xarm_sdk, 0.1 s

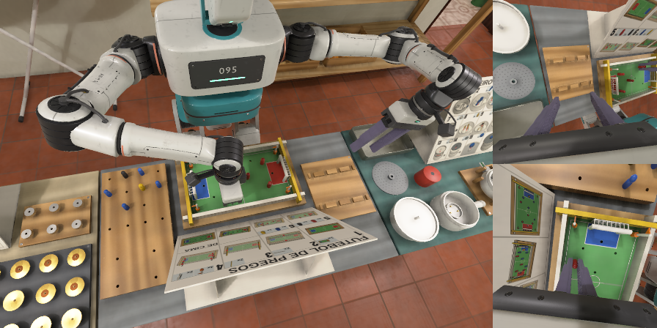R 420 -54 27, 0 0 -100, -100 0 0, 12. L 390 363 139, 0 -34 -94, 0 -94 34, 76. Base. Camera 672 -116 747, -43 18 -89, 23 97 8
right.set_servo_cartesian([420.4, -54.2, 26.8, -179.9, 0.2, -89.8])
right.set_gripper_position(81)
left.set_servo_cartesian([390.1, 363.3, 138.9, 160.3, -0.2, 0.2])
left.set_gripper_position(507)
base.move(0.0, 0.0, 0.0)

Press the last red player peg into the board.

right.set_servo_cartesian([420.4, -54.2, 20.8, -180.0, 0.2, -89.8])
right.set_gripper_position(1)
left.set_servo_cartesian([390.4, 363.3, 138.7, 160.3, -0.2, 0.2])
